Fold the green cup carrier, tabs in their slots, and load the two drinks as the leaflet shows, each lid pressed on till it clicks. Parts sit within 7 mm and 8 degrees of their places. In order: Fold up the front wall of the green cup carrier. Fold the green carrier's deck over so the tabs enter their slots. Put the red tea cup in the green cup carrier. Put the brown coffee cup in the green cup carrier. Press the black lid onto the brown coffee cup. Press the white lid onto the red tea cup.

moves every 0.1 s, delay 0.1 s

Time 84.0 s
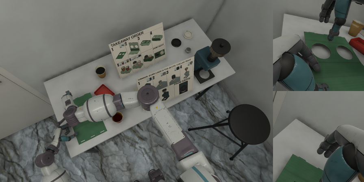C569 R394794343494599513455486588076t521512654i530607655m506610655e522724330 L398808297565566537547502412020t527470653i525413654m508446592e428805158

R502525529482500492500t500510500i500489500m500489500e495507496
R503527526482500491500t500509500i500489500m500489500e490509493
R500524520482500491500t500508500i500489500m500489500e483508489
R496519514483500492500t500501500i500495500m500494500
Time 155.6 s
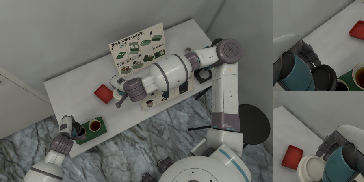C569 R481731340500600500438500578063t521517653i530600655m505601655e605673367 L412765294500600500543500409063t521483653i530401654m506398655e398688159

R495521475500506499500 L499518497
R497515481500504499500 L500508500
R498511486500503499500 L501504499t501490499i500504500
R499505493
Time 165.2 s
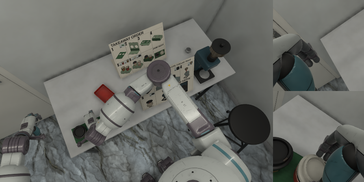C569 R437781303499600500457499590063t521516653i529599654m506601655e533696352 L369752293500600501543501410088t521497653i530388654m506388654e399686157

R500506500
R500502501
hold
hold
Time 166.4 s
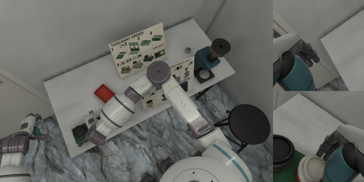C569 R437783303500600499457501590063t521516653i529600654m506601655e533698352 L369752293500600501543501410088t521497653i530388654m506388654e399687157

R499501501500500500500i500495500m500494499
hold
hold
R501499499501500500500
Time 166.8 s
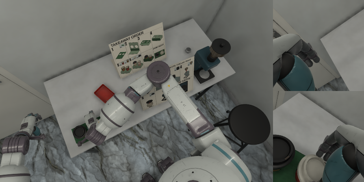C569 R437784304500600499457501590063t521516653i529599654m505601655e533698352 L369753293500600501543500410088t521497653i530388654m506388654e399687157

hold
hold
hold
Rt500508500i500496500m501496500
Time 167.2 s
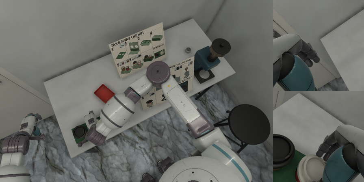C569 R437784303500600500457500590063t521517653i529599654m505600655e533698352 L369753293500600501543501410088t521497653i530388654m506388654e399687157

Rt500503500i500499500m500498500
R500495500t500499500i500501500m500501500
R501489500
R503479501t500499500i500501500m500502500
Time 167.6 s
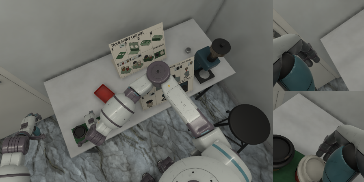C569 R437782303500600500457500590064t521516653i530600654m505601655e533697352 L369753293500600501543501410088t521497653i530388654m506388654e399687157

R507473502t500497500i500502500m500503500e507482503
R514468503t500494500i500506500m500506500e513477506
R521464505t500491500i500509500m500508500e520476509
R529462507t500490500i500511500m500510500e526477511
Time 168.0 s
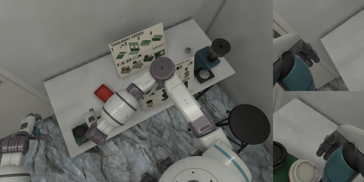C569 R442769305499600500457500590075t521510653i530606655m505607655e539689355 L369753293500600501543501410088t521497653i530388654m506388654e399687157

R533462509t500492500i500507500e532477513
R535465509e533480512
R533466509e534479511
R529472507
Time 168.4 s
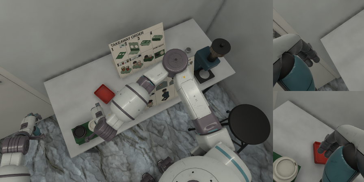C569 R455754308499600500457500590090t521503653i530613655m505614655e552681360 L369753293500600501543501410088t521497653i530388654m506388654e399687157

R524476506
R518484504
R512488503
R506494502
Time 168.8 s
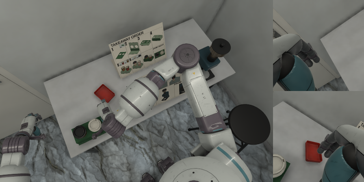C569 R463747310499600500457500590090t521502653i530613655m505614655e561677362 L369753293500600501543501410088t521497653i530388654m506388654e399686157

hold
hold
hold
hold
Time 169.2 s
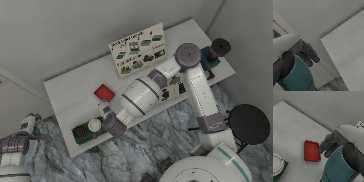C569 R464746311500600500457500590090t521502653i530613655m505614655e561676362 L369753293500600501543501410088t521497653i530388654m506388654e399686157

hold
hold
hold
hold
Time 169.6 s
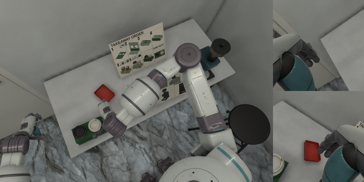C569 R464746311500600500457500590090t521502653i530613655m505614655e561676362 L369753293500600501543501410088t521497653i530388654m506388654e399686157

hold
hold
hold
hold
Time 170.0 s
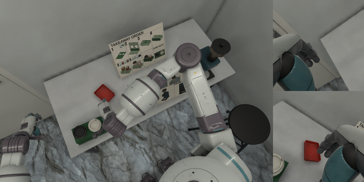C569 R464746311500600500457500590090t521502653i530613655m505614655e561676362 L369753293500600501543501410088t521497653i530388654m506388654e399686157

hold
hold
hold
hold
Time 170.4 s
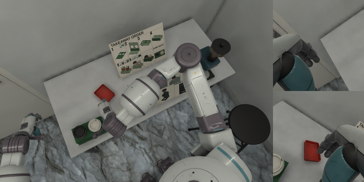C569 R464746311500600500457500590090t521502653i530613655m505614655e561676362 L369753293500600501543501410088t521497653i530388654m506388654e399686157

done
